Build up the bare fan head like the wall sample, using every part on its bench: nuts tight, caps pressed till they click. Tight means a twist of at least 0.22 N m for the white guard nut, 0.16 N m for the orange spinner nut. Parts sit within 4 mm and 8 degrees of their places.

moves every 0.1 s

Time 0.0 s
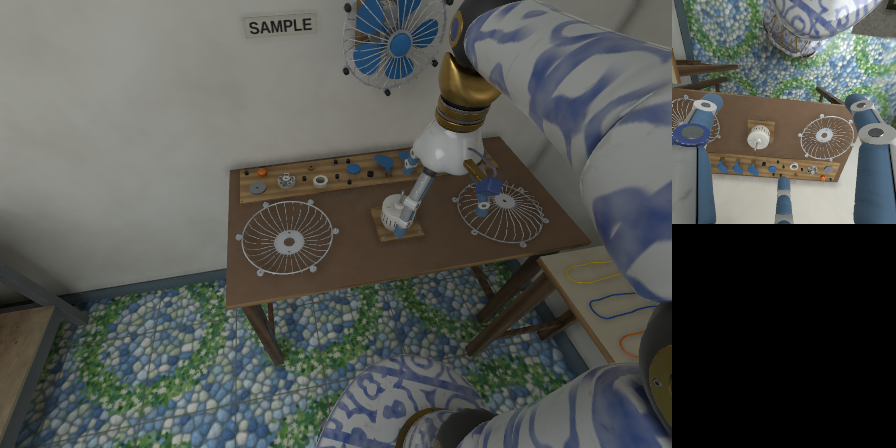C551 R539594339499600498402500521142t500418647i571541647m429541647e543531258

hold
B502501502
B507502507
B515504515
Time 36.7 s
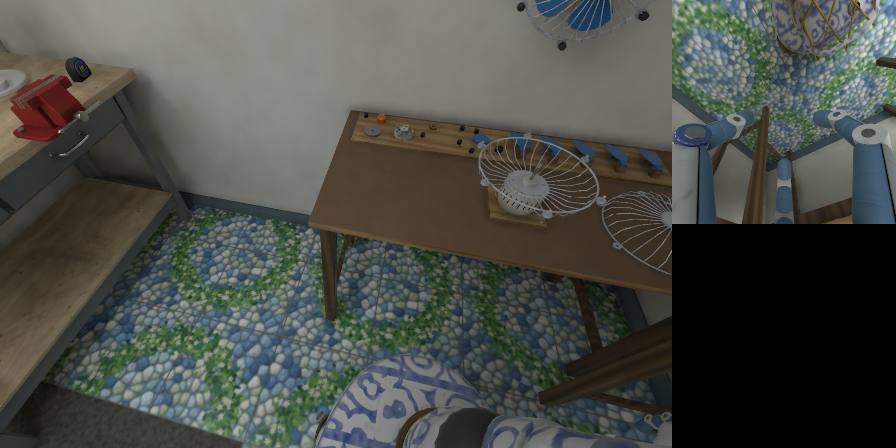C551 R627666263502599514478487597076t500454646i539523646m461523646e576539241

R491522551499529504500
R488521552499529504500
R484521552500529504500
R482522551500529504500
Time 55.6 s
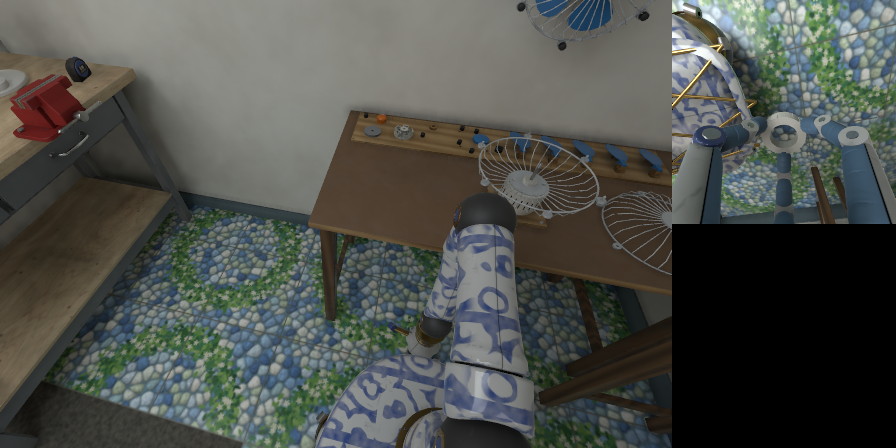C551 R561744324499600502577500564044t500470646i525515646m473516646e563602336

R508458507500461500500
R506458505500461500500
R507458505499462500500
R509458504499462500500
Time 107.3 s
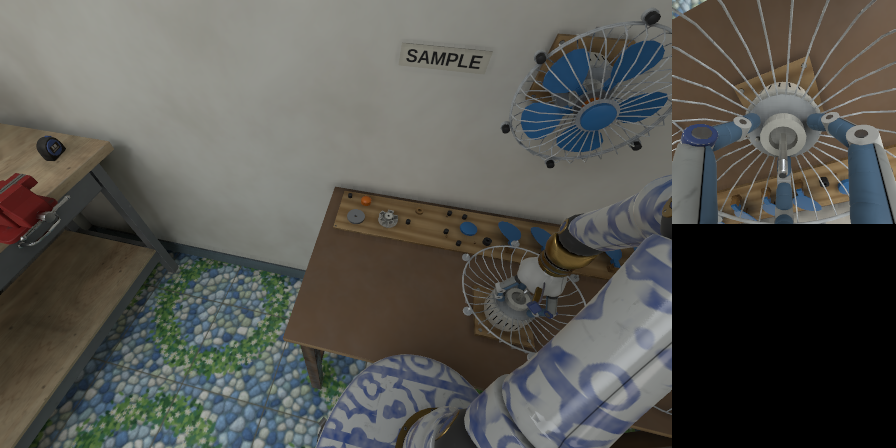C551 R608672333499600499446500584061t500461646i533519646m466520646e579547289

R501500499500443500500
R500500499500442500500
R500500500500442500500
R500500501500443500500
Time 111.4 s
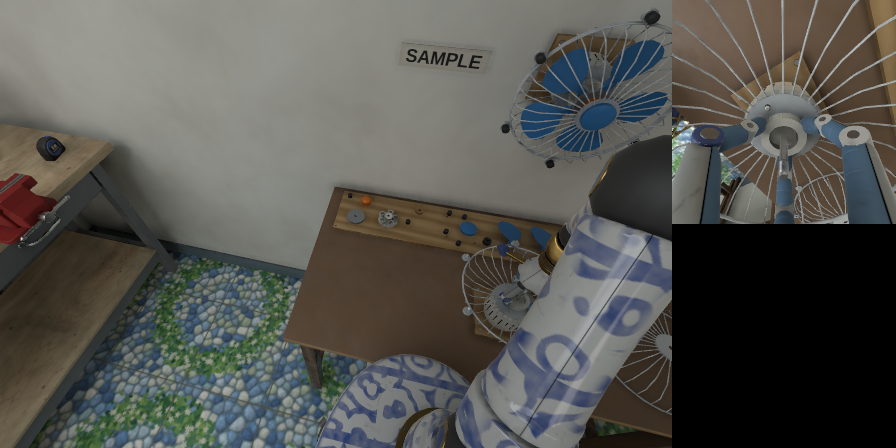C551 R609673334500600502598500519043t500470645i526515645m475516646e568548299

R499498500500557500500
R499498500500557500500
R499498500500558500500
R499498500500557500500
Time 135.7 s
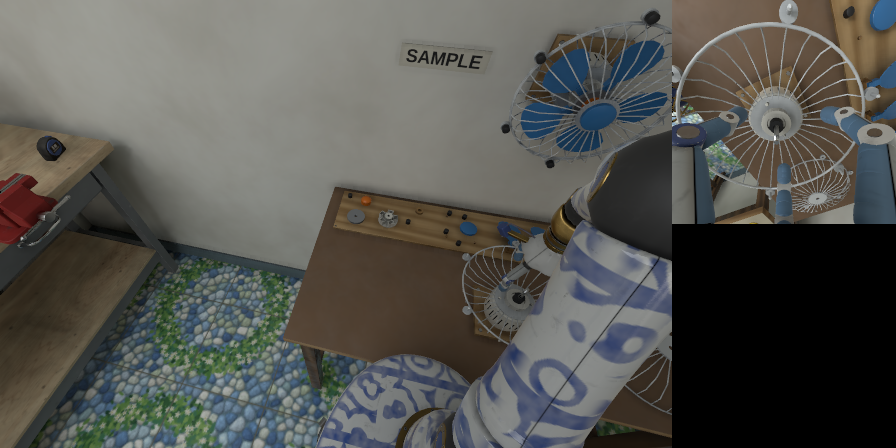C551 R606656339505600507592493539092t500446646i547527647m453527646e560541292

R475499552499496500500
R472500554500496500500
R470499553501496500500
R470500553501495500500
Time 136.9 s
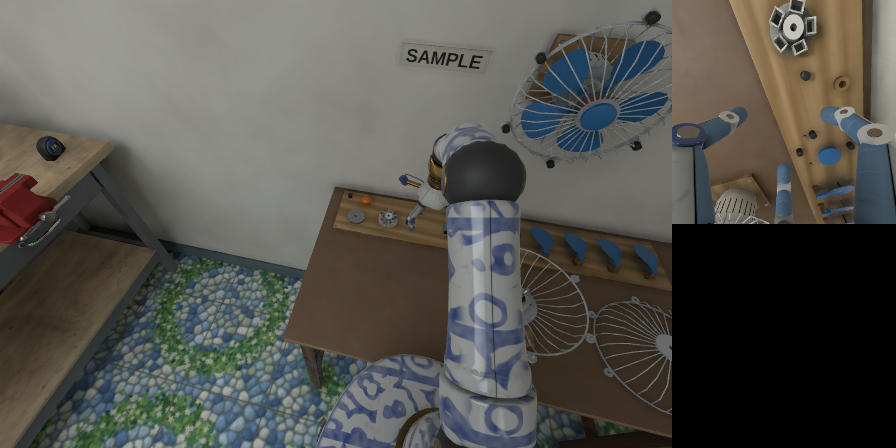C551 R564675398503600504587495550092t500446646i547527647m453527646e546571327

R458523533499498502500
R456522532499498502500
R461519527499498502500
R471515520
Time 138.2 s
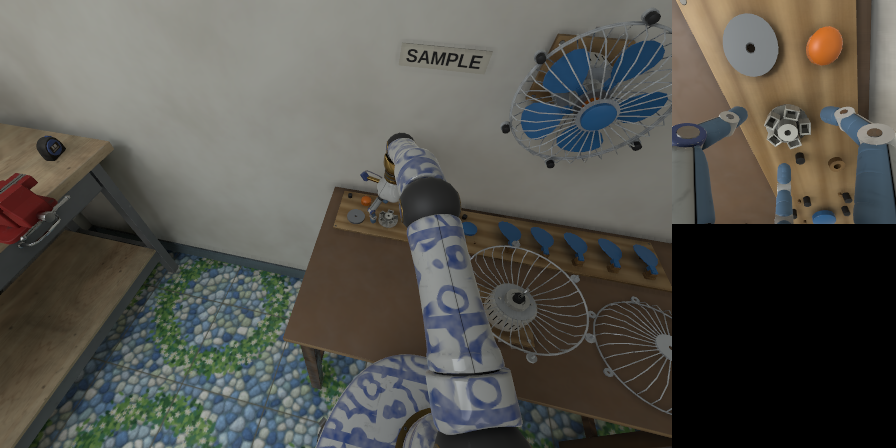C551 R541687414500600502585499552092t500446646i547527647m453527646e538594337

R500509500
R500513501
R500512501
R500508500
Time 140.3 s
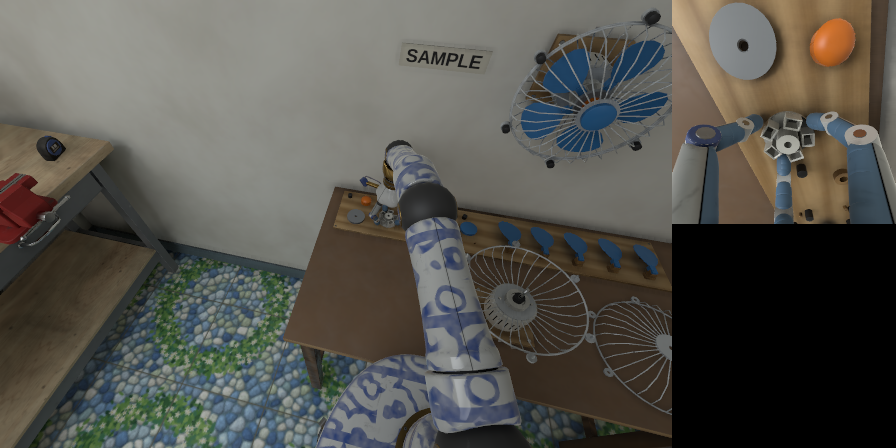C551 R541692414500600502585499552056t500465646i532518647m468518646e538598338

Rt500504500i495498500m504498500
Rt500504500i495497500m504498500
Rt500504500i495497500m504498500
Rt500504500i495497500m504498500
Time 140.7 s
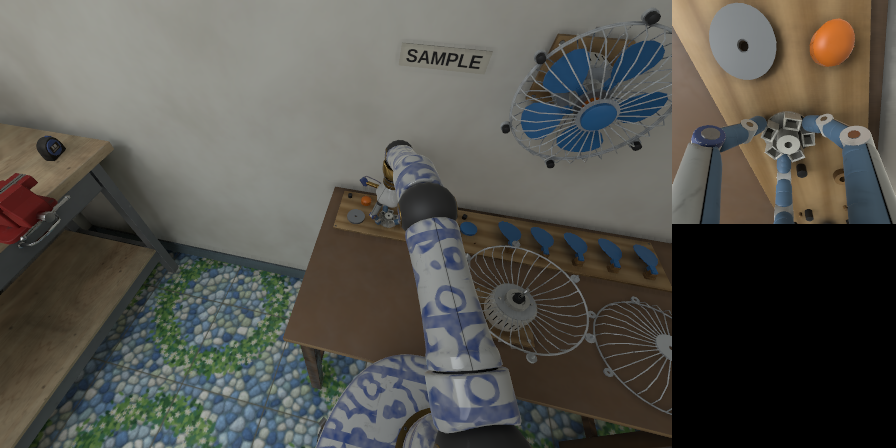C551 R541692414500600502585499552048t500469646i528516647m472516647e538598338

Rt500499500i500500499m504498500
Rt500502499i496498498m503498499
Rt500507498i489494496m509495497
Rt500513496i484491494m514492494
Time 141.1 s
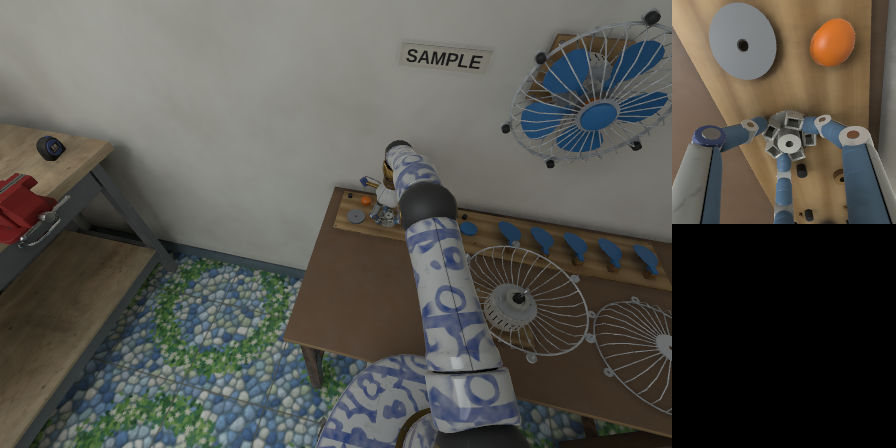C551 R541692414500600502585499552044t500470646i526515646m474515646e538598338

Rt500513495i484490493m516491493
R501494499t500513496i485490494
R504484496m515490494
R514476488500501500500
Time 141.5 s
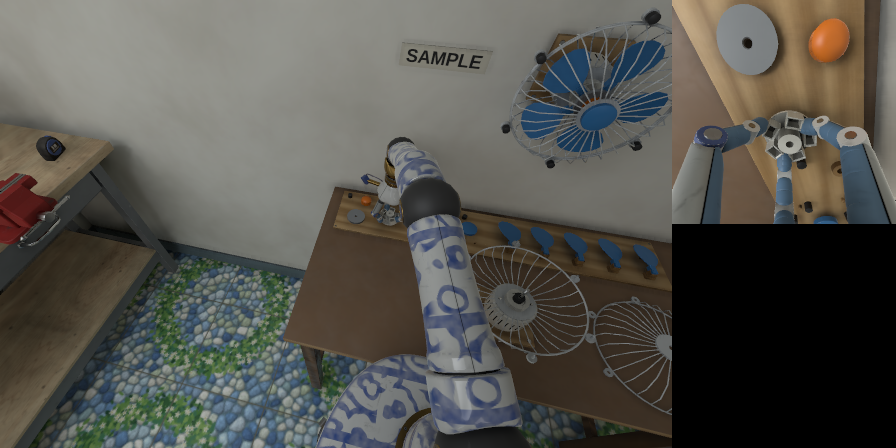C551 R542689413500600502585499552040t500472646i523514645m476515646e538595337

R528474478i486491494
R539474471500501500500
R544474468499502500500
R543473467499502500500
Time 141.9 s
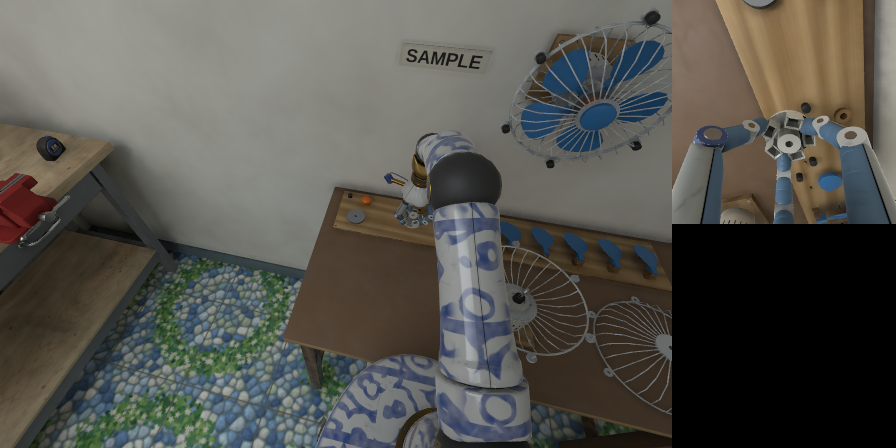C551 R559677400499600502586499550040t500471646i523514646m476514646e544577330

R541472467499502500500
R540469467499502500500
R539466467499502500500
R537466467499502500500
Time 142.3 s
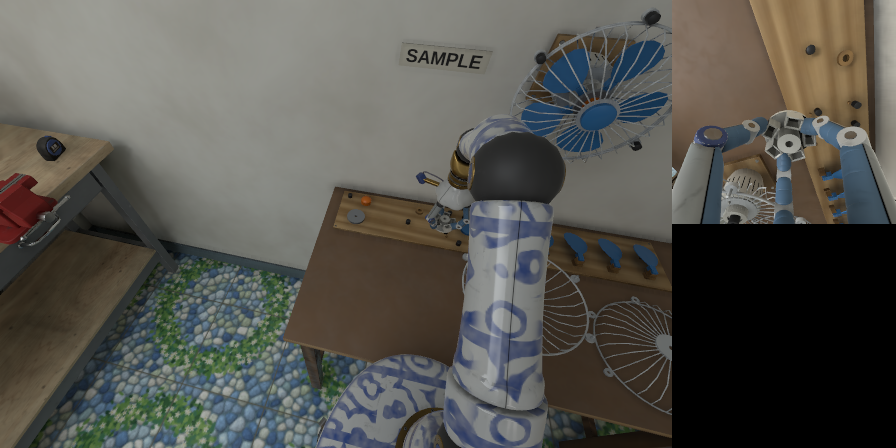C551 R573666388499600503588499548040t500471646i523514646m476514646e551562320

R535467466
R534472463499502500500
R534478458
R533486454499502500500t500514495i487491494m513490494
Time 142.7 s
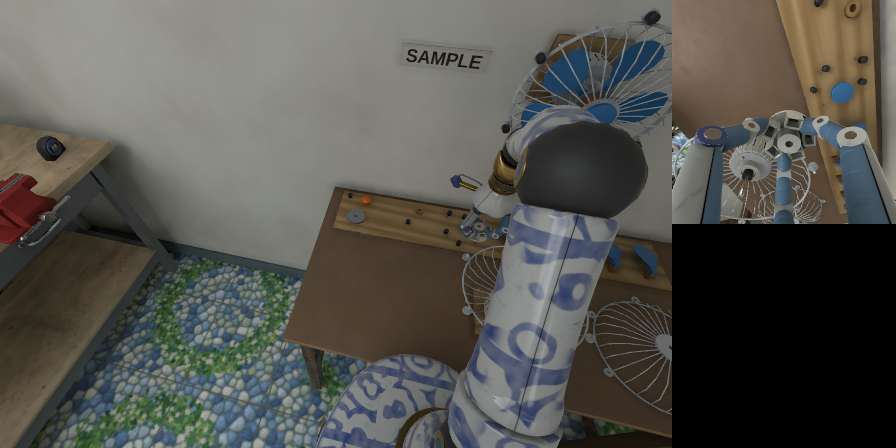C551 R590653370499600503589499546040t500471646i523514646m476514646e556550308

R531492452499503500500
R529496450499503500500
R527498448499503500500
R525500449
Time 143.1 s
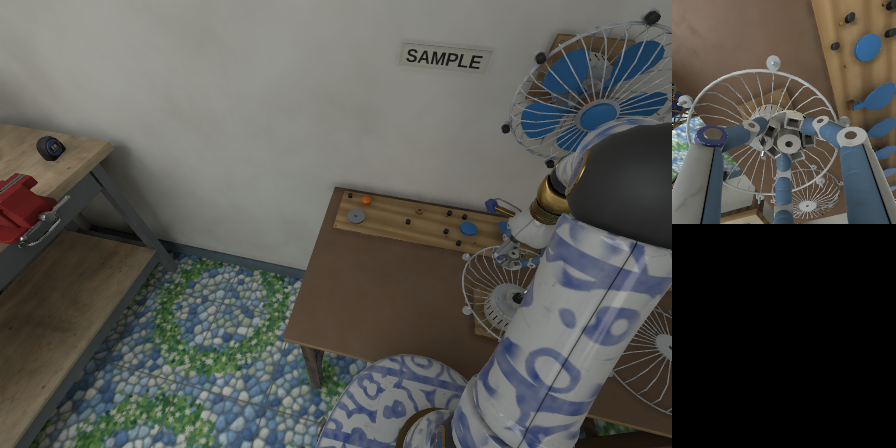C551 R600652351499600503591499542040t500471646i523514646m476514646e560543296

R522502451499502500500
R517506461499502500500
R511509476
R505508490
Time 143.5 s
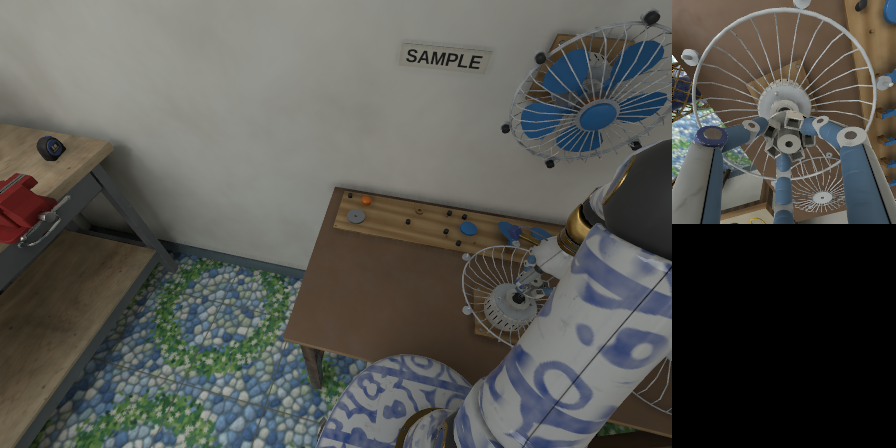C551 R608655334499600503591499540040t500471646i523514646m476514646e562540289

R502504497i487490494
R500501499
R500500500499501500500
hold
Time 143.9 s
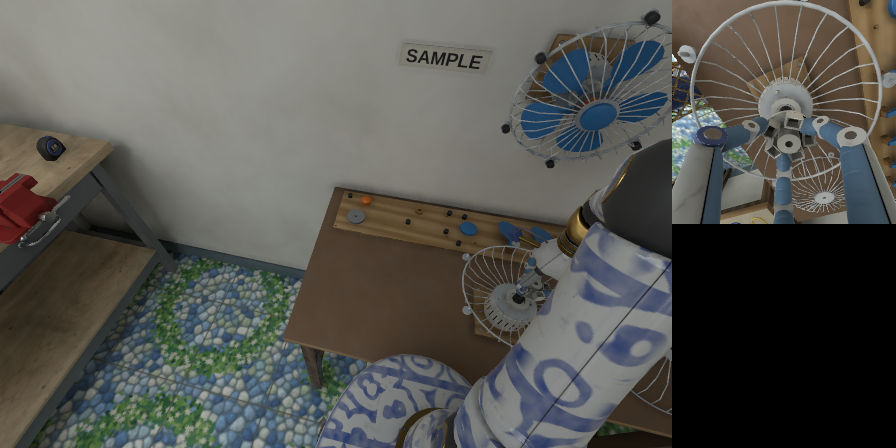C551 R608655334499600502592500540040t500471646i523514646m476514646e562541290

hold
R498500500500499500500
R497502500500498500500
R498503500i488489494
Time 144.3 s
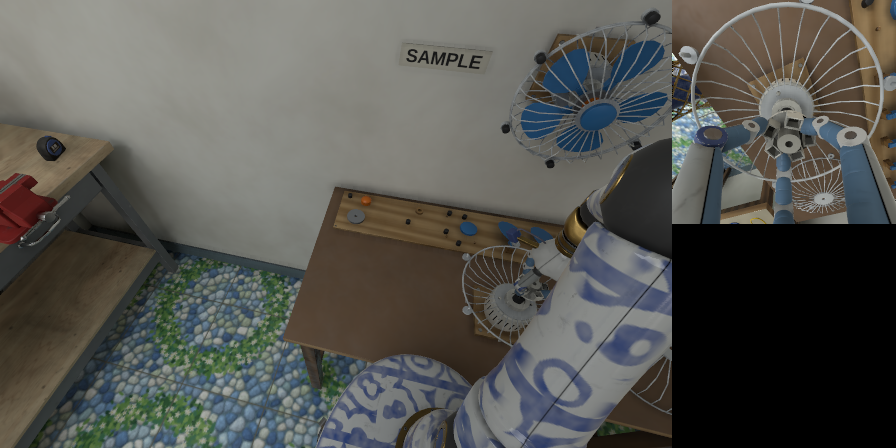C551 R608656334499600502591500541040t500471646i523514646m476514646e562541290

R500503501
R500504500
R500507500
R500512499
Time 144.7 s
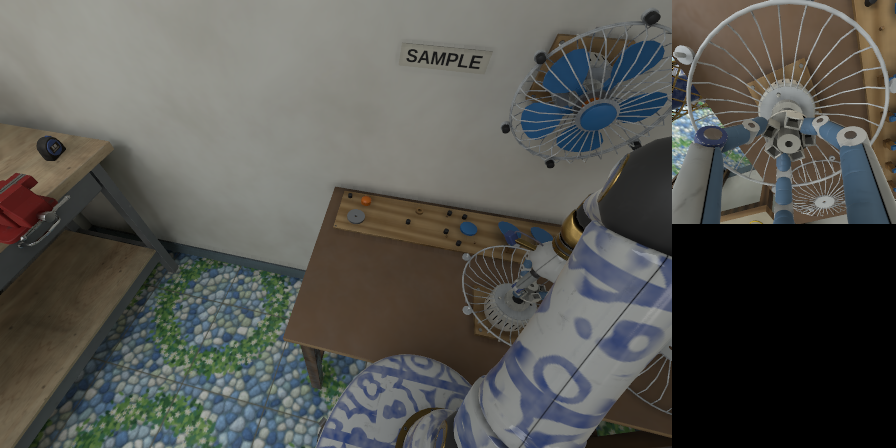C551 R608658334499600502591500541040t500471646i523514646m476514646e563541291

R500516499
R499517499
R499516499
R499512499
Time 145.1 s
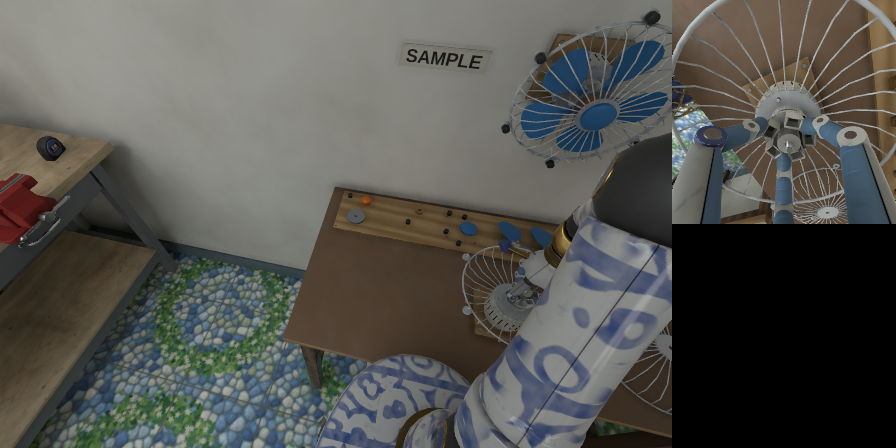C551 R607666333499600501591500541040t500471646i523514646m476514646e565544294

R499508499
R499504499m512490495
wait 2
Rt500507498i494494498m506495498
R499502500t500500501i499500500m501500500
Rt500499500i501500500m499500500
Rt500498500i501501500m499501500
Rt500498499i502501500m498501500
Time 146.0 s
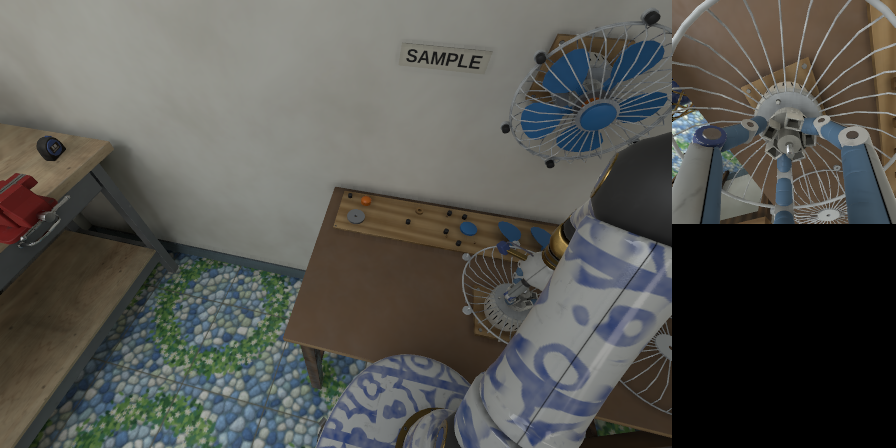C551 R607667334500600502591500541043t500469647i524515645m475515646e566544295

R500502499500500501500t500497499i503501500m497501500
Rt500492500i510505501m491505501
Rt500487500i517509501m483509501
R499501500t500483501i525513501m476513501
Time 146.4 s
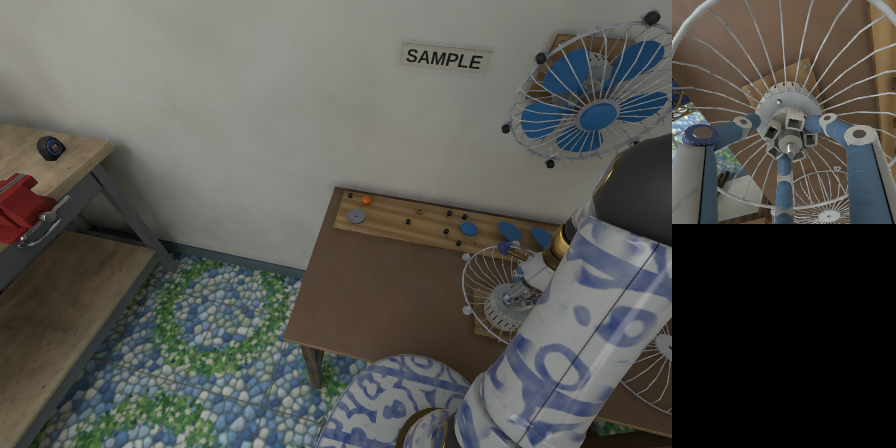C551 R607667333499600502591500541064t500459646i534520646m466520646e566544295

Rt500484500i528515499m472515499
Ri511506500m489506500
Ri501501500m499501500
Ri495498501
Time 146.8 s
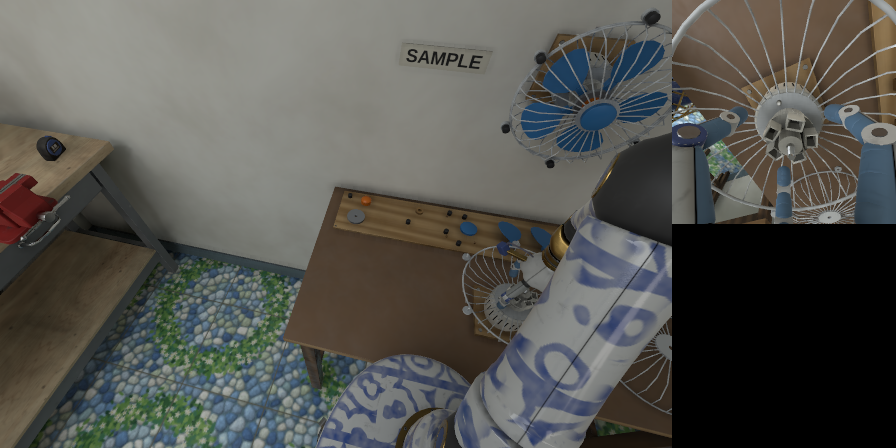C551 R607667333499600502591500541097t500446646i550528646m450529646e566545295

Rm504498501
R500495500
R500485500i499499500
R501477501500501500500
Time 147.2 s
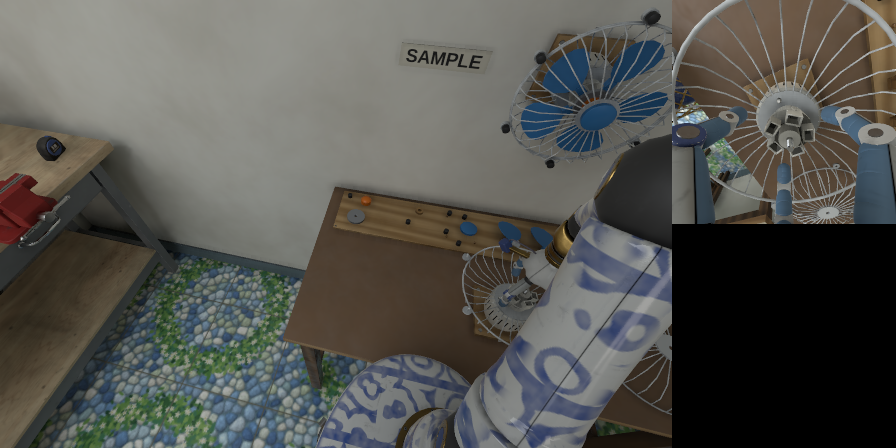C551 R607663333499600502591500541093t500446646i547527647m453527647e565543294

R502474502500502500500
R508478510500508500500
R519485524501519500500
R530493536503528500500
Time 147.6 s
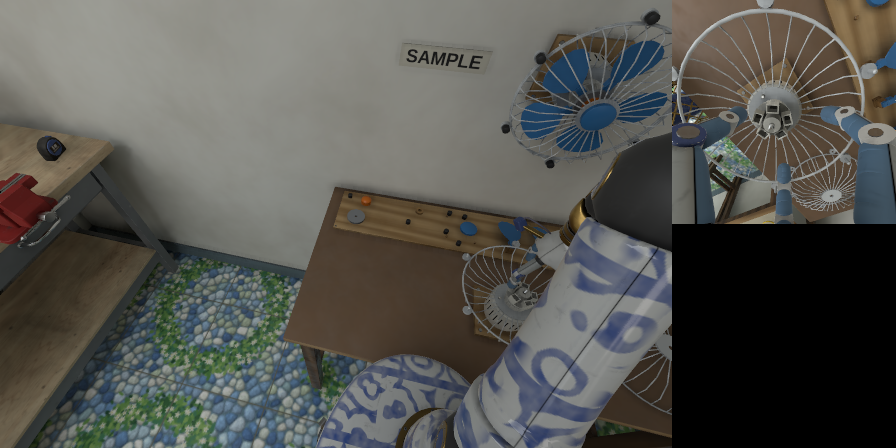C551 R613655341499600503597500522093t500446646i547527646m453527647e564543293

R536496541504531500500
R537496541506531499500
R536496542508530499500
R537497541509530500500
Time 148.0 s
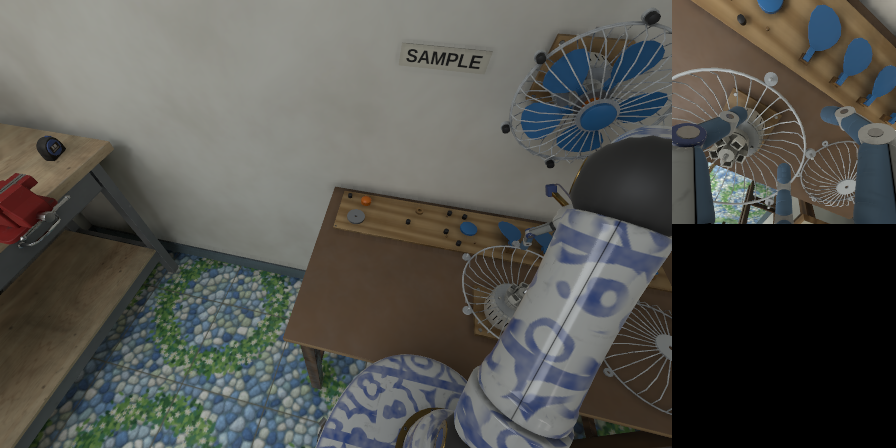C551 R629653359502599511597500477093t500446646i547527646m453527647e570552305

R538498540510530501500
R540503538510532502500
R540512536510535504500
R535523534509540506500
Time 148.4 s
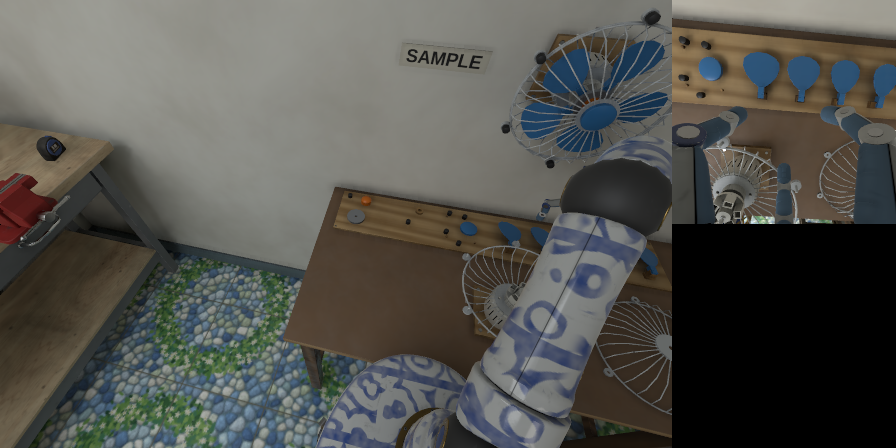C551 R646656375505598521574510434093t500446646i547527646m453527647e579566314

R525534530508545508500
R507541526507546509500
R487543521505544509500
R473540518504540509500
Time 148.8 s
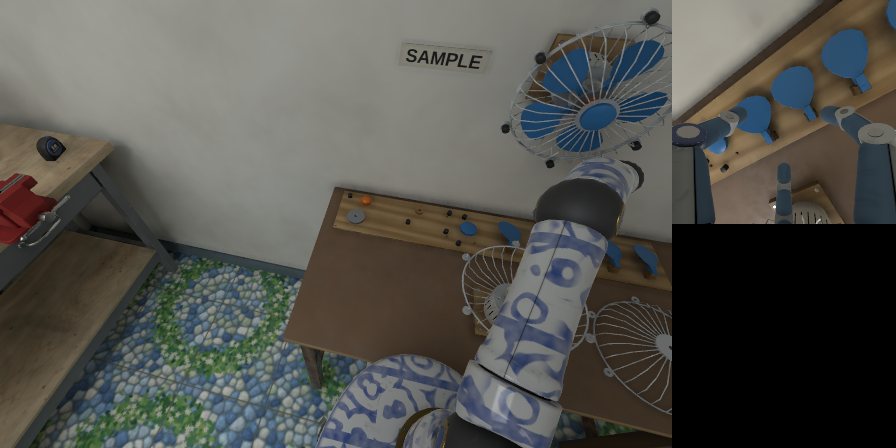C551 R646673385507597524517523404093t500446646i547527646m453527647e583581322

R467535515503535508500
R471528511502526506500e477508514
R478521507501517504500
R486512504501510502500
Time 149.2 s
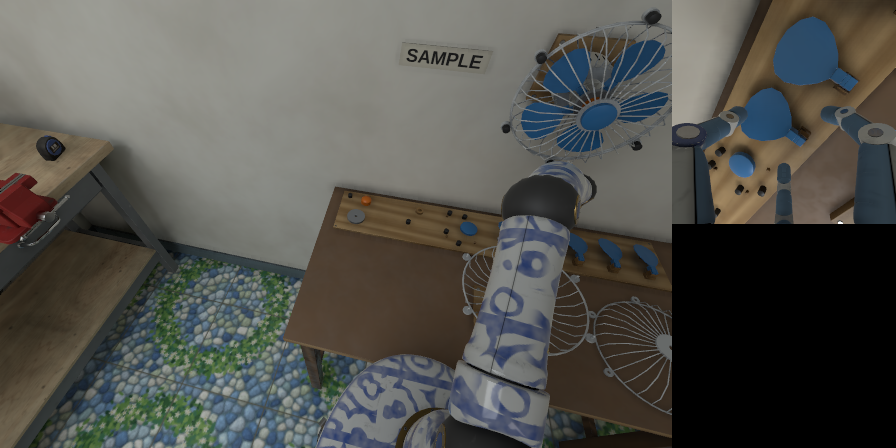C551 R635683389507597524481525405093t500446646i547527646m453527647e574585328

hold
R499501500
hold
hold
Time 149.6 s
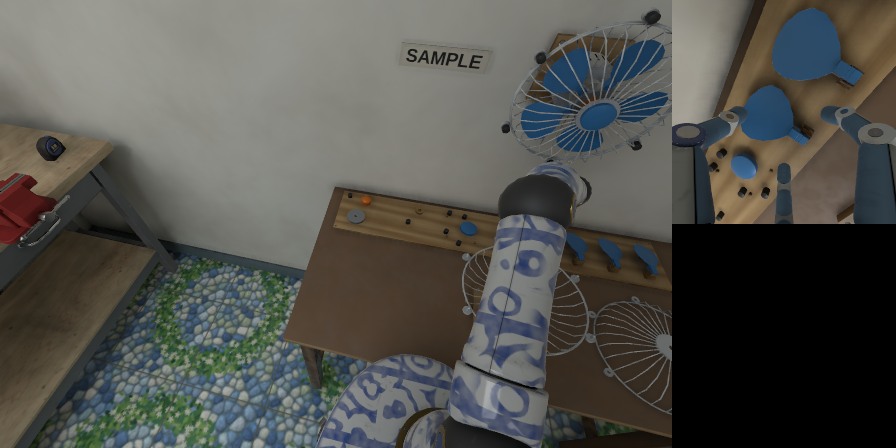C551 R634684389508597524479525406093t500446646i547527646m453527647e573585328

Rt500492501i485492500m515491500
Rt500496502i487493501m514492501
Rt500496502i487493501m513492501
Rt500496502i488493501m512493500
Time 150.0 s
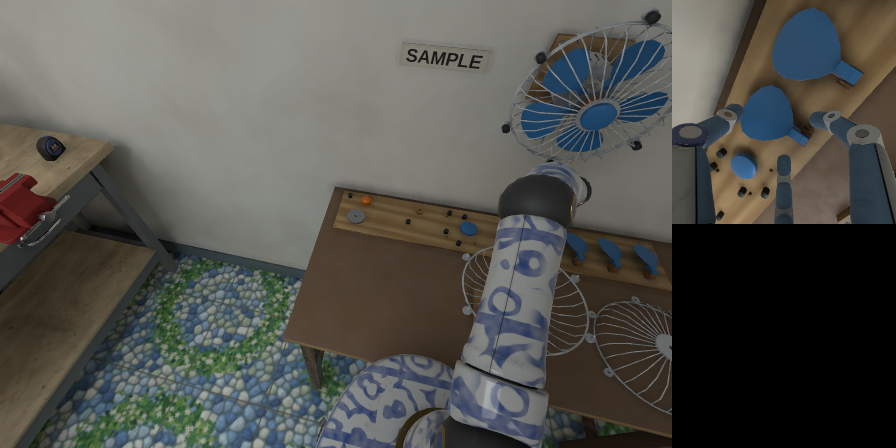C551 R634684389508597524479525406076t500441648i534520647m467519648e573585328

Rt500494501i488493500m513493499
Rt500493501i487493499m512493499
Rt500492500i491495499
Rt500492499
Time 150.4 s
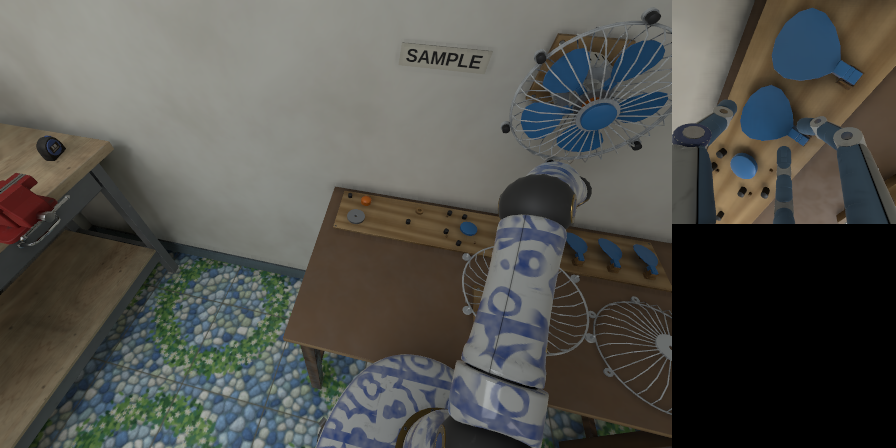C551 R634684389508597524479525405062t500431649i521512647m479512647e573585328

Rt500491499
Rt500492499
Rt500493499
Rt500492498
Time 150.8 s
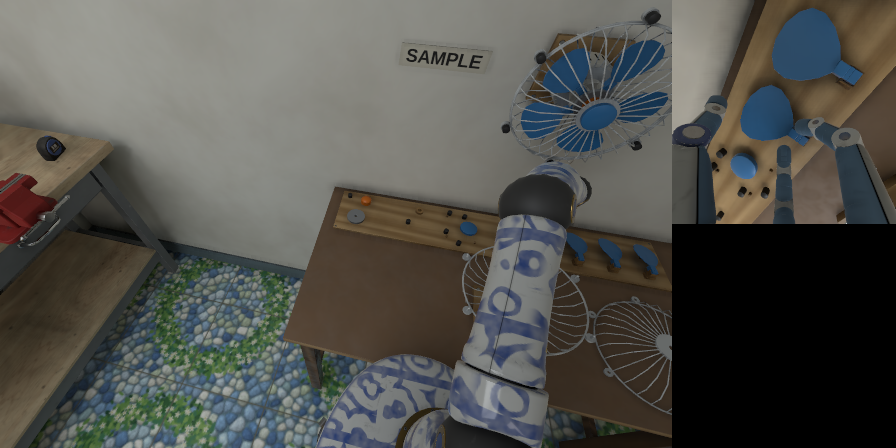C551 R634684389508597524479525405067t500422648i520512647m480512647e573585328

R499500499t500493498
R498503498t500493498
R498506498500501500500
R499509498
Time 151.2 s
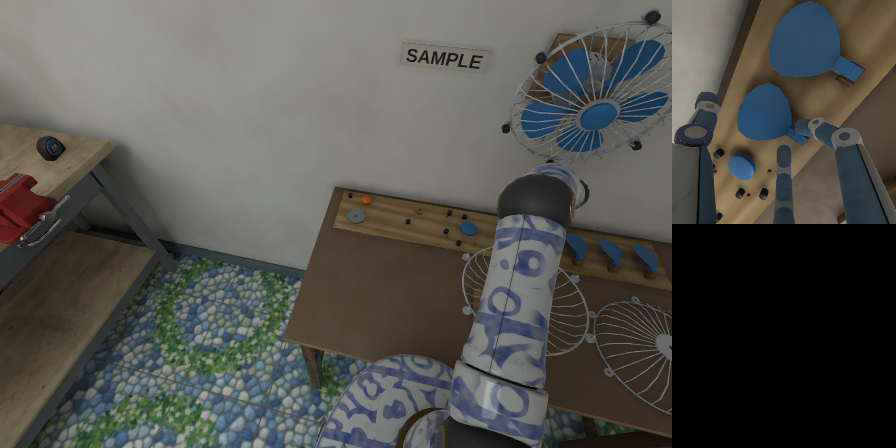C551 R633686389508597524479525406073t500413646i520512647m480511647e573585329

R500511499
R501510499
R500507499
hold
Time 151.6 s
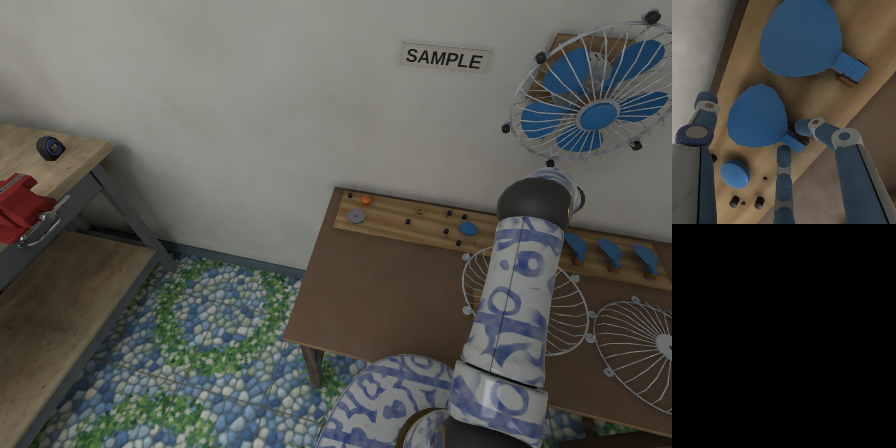C551 R634690388508597524479525406073t500413646i520512647m480511647e574587329

R499501500
hold
R500500500
Ri493496500m507496500
Ri491495499m509495499
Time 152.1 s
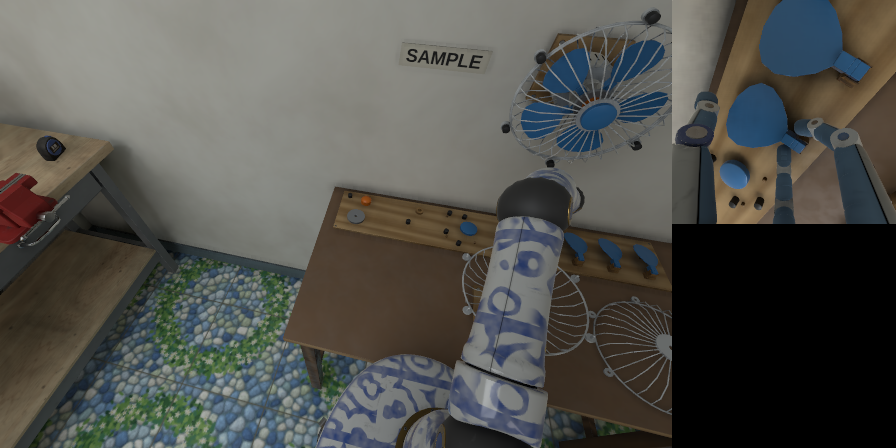C551 R633690388508597524479525406069t500413646i517510647m482510647e574587329

Ri491495498m509495498
Ri490494497m510494497
Ri490494496m511494496
Ri489494495m511495495
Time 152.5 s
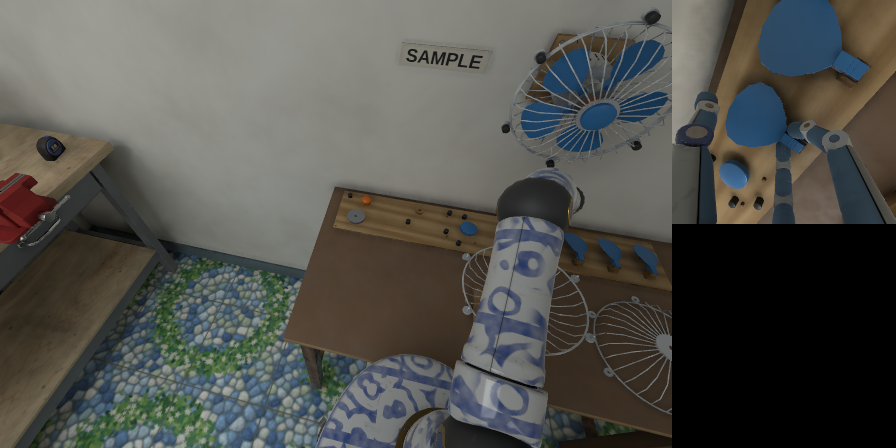C551 R633690388508597524479525406060t500413646i512506647m488506647e574587329

hold
Ri490496495
hold
Rm510497496
hold
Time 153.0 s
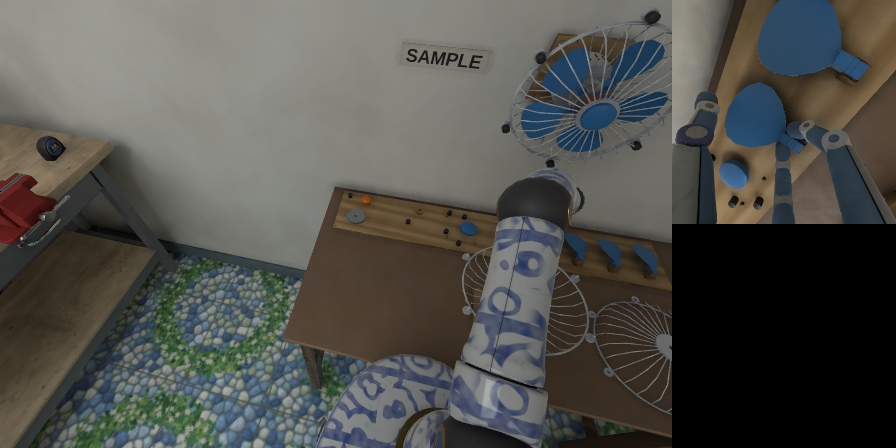C551 R633690388508597524479525406060t500413646i512506646m488506646e574587329

hold
R500489502
R501478501500497499500
R507470495499484496500
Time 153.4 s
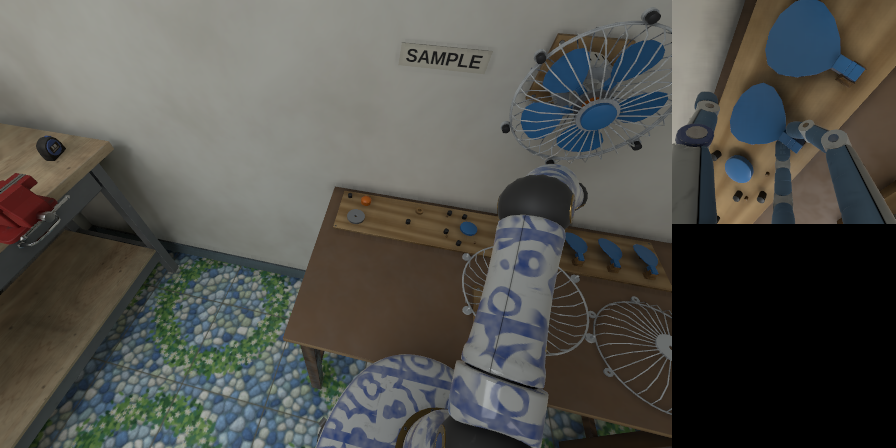C551 R633687388508597524479526406059t500413646i512505646m488505647e573585328

R516468487497470493500
R527473481494459491500
R534479476491452490500
R533474475490450490500
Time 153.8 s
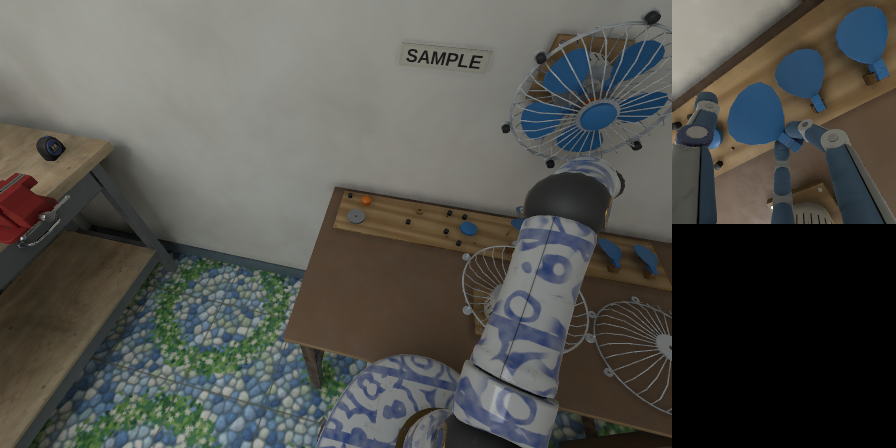C551 R644674381507598521537517409059t500413646i512503646m488504647e580580323

R526463475491449491500
R511456476491448492500
R497456476491448493500
R483462474491448495500
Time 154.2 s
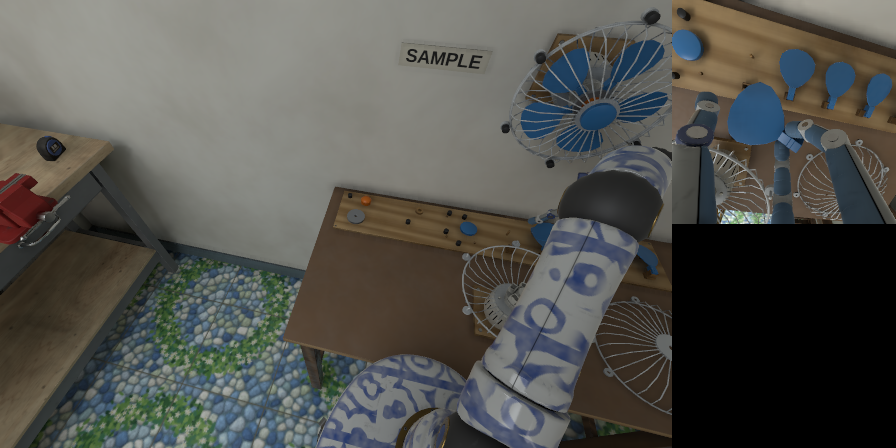C551 R649657371507599513592499460059t500413646i512503646m488504647e583571315

R475470470490448497500
R467481467489448498500
R462490467489449500500
R461496466488450502500
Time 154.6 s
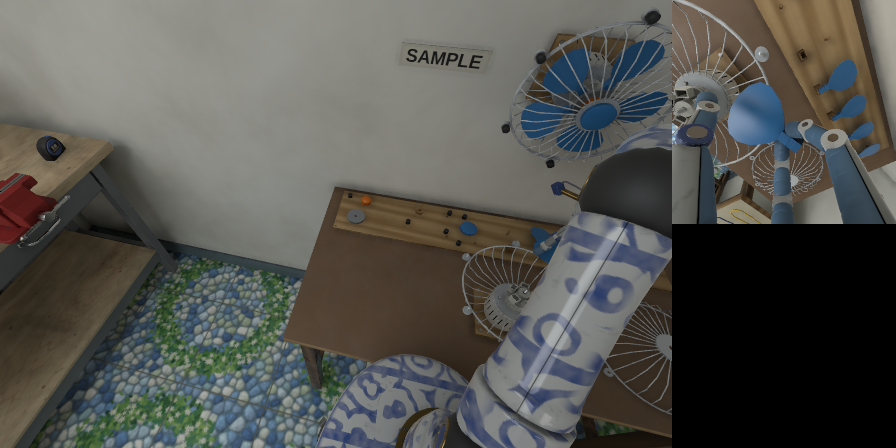C551 R636648357505600503593494536059t500413646i512503646m488504647e575555305

R463500464487450503500
R463504460487450505500
R463506457487451507500
R465510457487453508500
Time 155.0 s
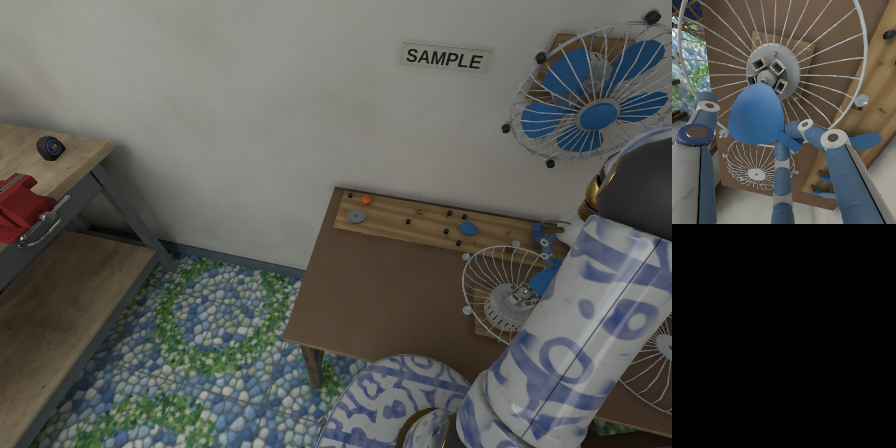C551 R620649339503599488545509589059t500413646i512503646m488504647e569546296

R468513459488455509500
R476516467490465509500
R483517476493477507500
R491518487496488504500
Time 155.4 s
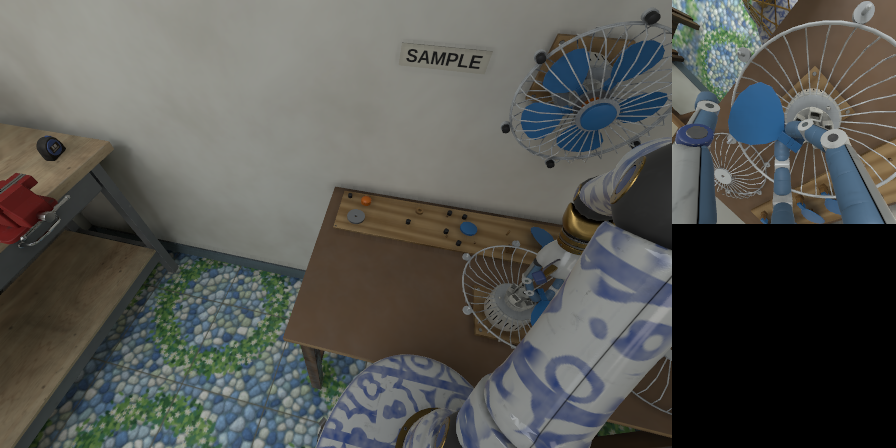C551 R610655324501597476493524597059t500413646i512503646m488504647e567543292

R496516495
R499510499
hold
hold
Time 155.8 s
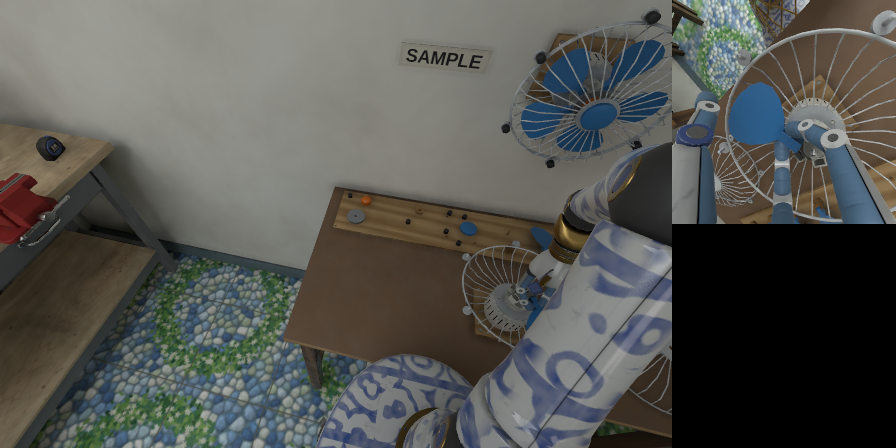C551 R609660323501597475488525596059t500413646i512503646m488504647e568544293

hold
R500502502493502498500
R500503504487503496500
R500502504490502496500
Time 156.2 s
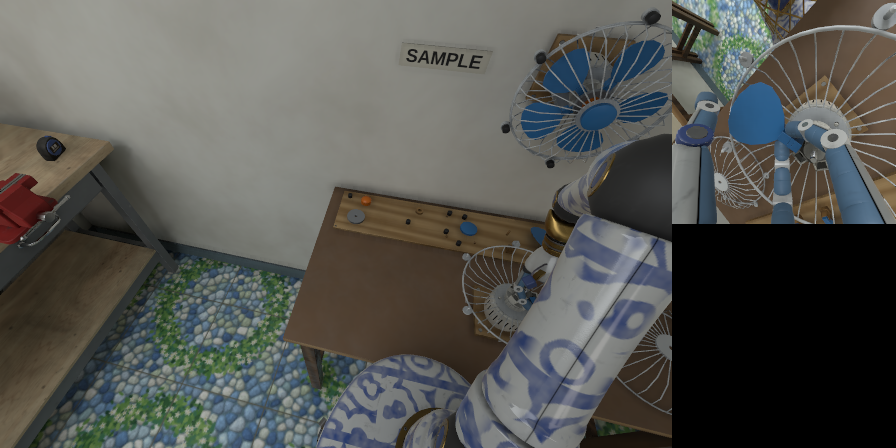C551 R609660323503593464492536593059t500413646i512503646m488504647e568547298

hold
hold
hold
R500501501
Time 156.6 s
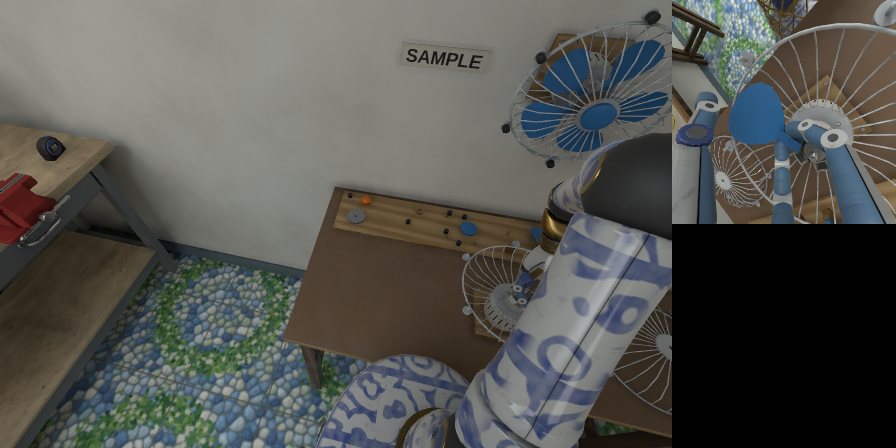C551 R609660323504593463493537592059t500413646i512503646m488504647e568548300

R501501501499501501500
R501501500
R500501500
R500503499
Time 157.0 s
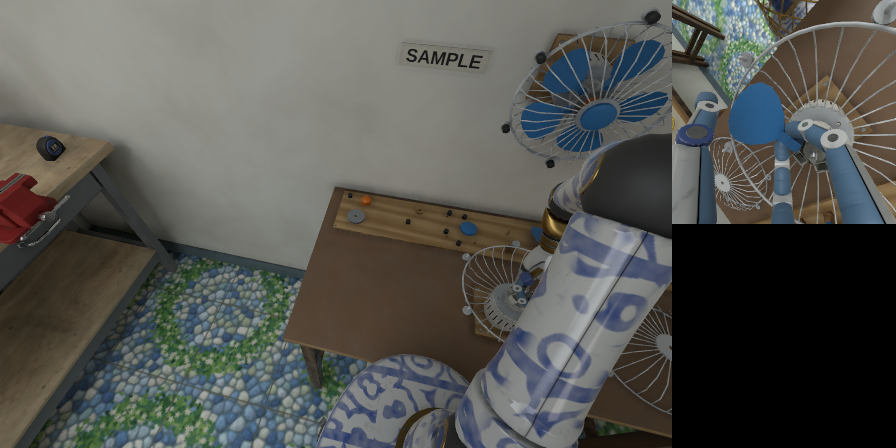C551 R609661324503592462493538592059t500413646i512503646m488504647e568548300

R500505500
hold
R500501500
hold
